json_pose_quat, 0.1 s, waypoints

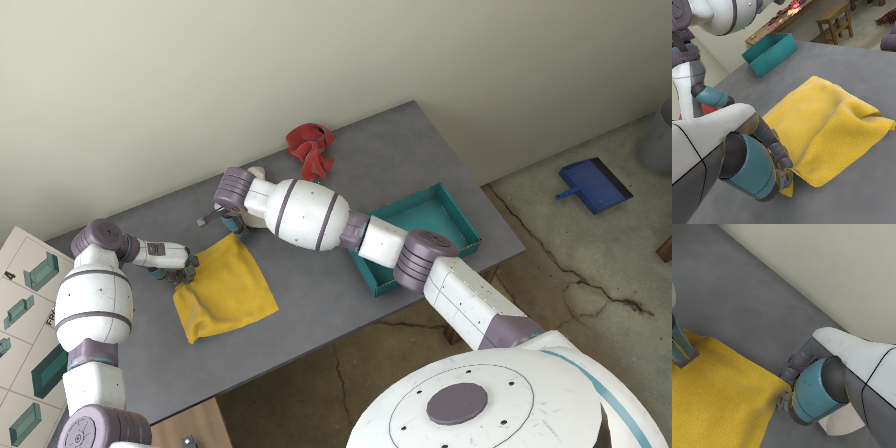R 881 30 770, -31 0 -95, 95 0 -31, 0, tips 21 56 150, 31 69 155, 6 62 151. L 852 213 766, 0 -1 -100, 23 97 -1, 0, tips 21 -54 151, 29 -71 154, 6 -68 153. Base. Camera 112 144 2007, 46 -24 -85, -51 -86 -4
{"right": {"position": [0.881, 0.030, 0.770], "rotation": [0.110, -0.697, -0.699, 0.111], "gripper": 0.000, "thumb": [0.021, 0.056, 0.150], "index": [0.031, 0.069, 0.155], "middle": [0.006, 0.062, 0.151]}, "left": {"position": [0.852, 0.213, 0.766], "rotation": [0.001, -0.115, -0.993, 0.007], "gripper": 0.000, "thumb": [0.021, -0.054, 0.151], "index": [0.029, -0.071, 0.154], "middle": [0.006, -0.068, 0.153]}, "base": [0.000, 0.000, 0.000]}

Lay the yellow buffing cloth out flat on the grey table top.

{"right": {"position": [0.880, 0.029, 0.770], "rotation": [0.107, -0.698, -0.700, 0.108], "thumb": [0.024, 0.072, 0.143], "index": [0.029, 0.052, 0.147], "middle": [0.006, 0.061, 0.150]}, "left": {"position": [0.854, 0.213, 0.764], "rotation": [0.001, -0.175, -0.985, 0.007], "thumb": [0.024, -0.071, 0.144], "index": [0.029, -0.057, 0.148], "middle": [0.007, -0.064, 0.151]}}
